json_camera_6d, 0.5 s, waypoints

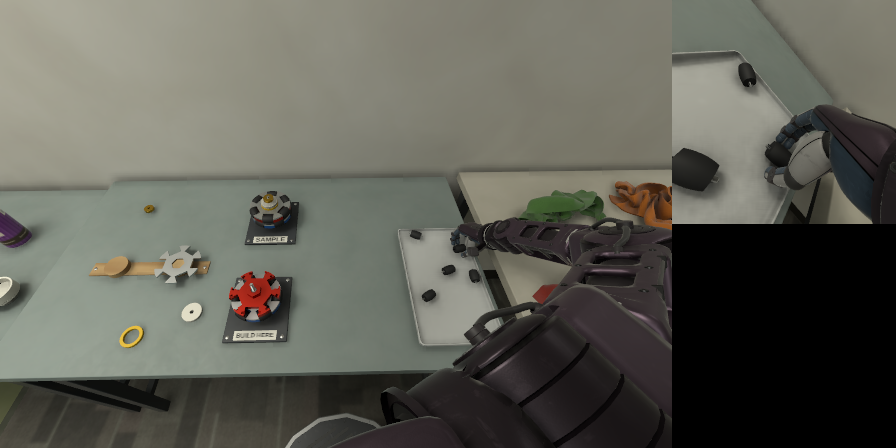R 352 68 813, 0 64 77, -23 -75 62, 32, tips 13 17 104, 20 61 105, 5 61 105, -8 34 56, -18 33 50. Base. Head -31 50. Camera 689, 0 -64 -77
{"arm": {"position": [0.352, 0.068, 0.813], "rotation": [-0.974, 0.173, -0.144, -0.226, -0.748, 0.624], "gripper": 0.032, "thumb": [0.013, 0.017, 0.104], "index": [0.020, 0.061, 0.105], "middle": [0.005, 0.061, 0.105], "ring": [-0.008, 0.034, 0.056], "little": [-0.018, 0.033, 0.050]}, "base": [0.000, 0.000, 0.000], "head": [-0.537, 0.874]}

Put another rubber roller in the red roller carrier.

{"arm": {"position": [0.352, 0.068, 0.813], "rotation": [-0.972, 0.177, -0.155, -0.235, -0.747, 0.622], "gripper": 0.006, "thumb": [0.013, 0.024, 0.104], "index": [0.020, 0.052, 0.105], "middle": [0.005, 0.052, 0.105], "ring": [-0.009, 0.034, 0.054], "little": [-0.018, 0.033, 0.050]}, "base": [0.000, 0.000, 0.000], "head": [-0.536, 0.874]}
